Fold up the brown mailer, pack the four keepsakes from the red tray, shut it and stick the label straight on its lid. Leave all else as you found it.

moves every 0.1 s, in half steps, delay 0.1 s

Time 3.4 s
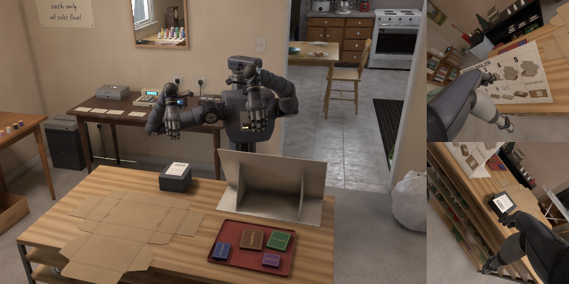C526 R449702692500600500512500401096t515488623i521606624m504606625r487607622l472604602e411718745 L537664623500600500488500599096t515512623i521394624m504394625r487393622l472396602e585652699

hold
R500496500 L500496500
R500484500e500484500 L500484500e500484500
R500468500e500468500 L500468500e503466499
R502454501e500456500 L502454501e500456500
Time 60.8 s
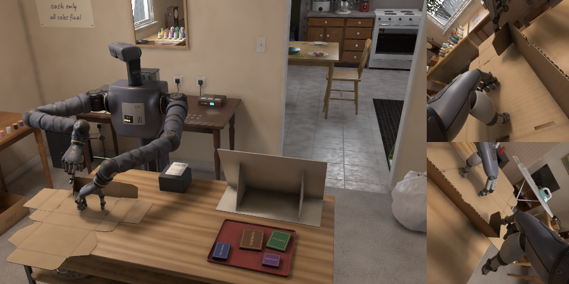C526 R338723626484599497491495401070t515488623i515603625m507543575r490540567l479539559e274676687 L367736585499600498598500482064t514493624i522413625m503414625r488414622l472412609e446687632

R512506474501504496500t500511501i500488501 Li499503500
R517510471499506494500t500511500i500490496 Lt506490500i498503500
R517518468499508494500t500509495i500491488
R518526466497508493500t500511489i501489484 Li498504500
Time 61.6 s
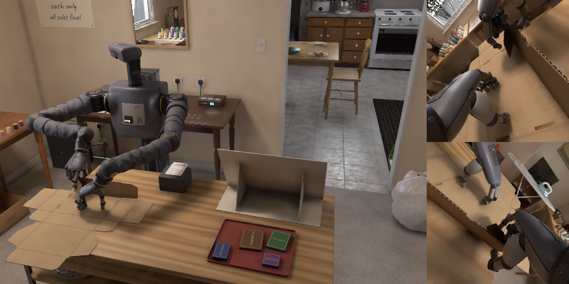C526 R345728617491599494482493402033t516517608i515589623m507543573r490540567l479539559e281679680 L367736585499600498598500482064t514493624i521413625m504414625r488414622l472412609e446687632

Rt501511499 Li499505501
Rt501507500
Lt507488500
Li500505500
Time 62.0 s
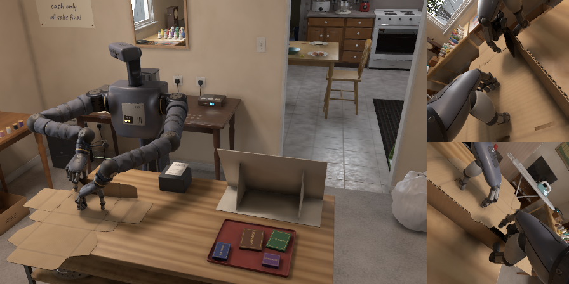C526 R346728616492599494480492402022t517529607i515590624m507543573r490540567l479539559e282680679 L367736585499600498598501482064t514493625i520414626m504415626r488414622l472412609e447687632

Lt507487500
Rt500503500
Rt499497499i500491500m500501501r500500499
Rt500503497i501479499m500501498r500500497l500500498 Lm501496501
Rt501510494i503469495m500500497
Rt501512494i503473493m500500497r500500497l501500497 Lt507486499i500505499
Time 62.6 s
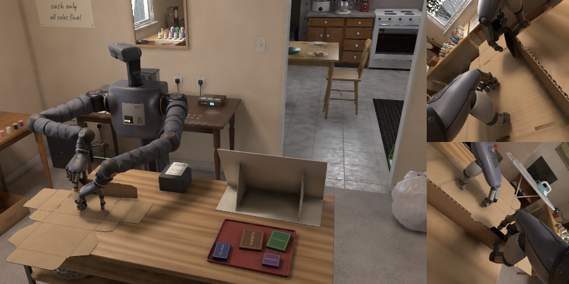C526 R346729616492599494480492402017t517530605i515579624m507544571r490540565l479540559e282680679 L367736585499600498598501482064t515493625i521414626m504415625r488414622l472412609e446687632

R497510493t501510496i502486495m500500497r500500497
Rt501510496i500497498m500500497r500500497l501501498 Li500506499
Rt502511495i500502498m500500497r500500497l500500498 Li500504500
Rt502513495i500502495m500500497r500500497l500500498
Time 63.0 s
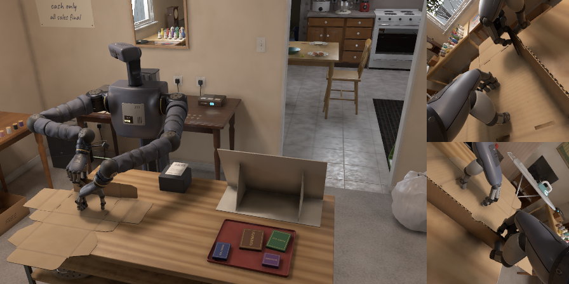C526 R346729616492599494481493402002t517533604i518556619m507545568r490540562l479540556e282680679 L367736585499600498598500482062t515492624i521417625m505413625r488414622l472412609e447687632

Rt502518494i502492486m500500497l500500498 Li500501501
Rt503526493i503490484m500500498r500501497l500501498 Li500500501m500498502
Rt502520496i502496491m500499498l500501498
Rt501515497i500497495r500501498l500501498 Li500499500m500499501
